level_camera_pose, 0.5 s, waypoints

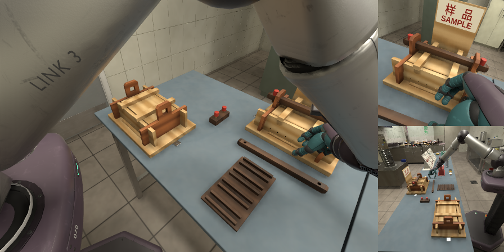R 311 375 332, -25 90 35, 70 -8 71, 36, tips 15 22 125, 24 72 126, 6 72 125, -10 40 66, -21 39 60. Base. Camera 487, 0 67 74, 100 0 0
R578594333475590535570492571036t500500500i500500500m500500500r500500500l500500500 B500500500

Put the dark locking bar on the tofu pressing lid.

R577609333475590535570492571036l501500500
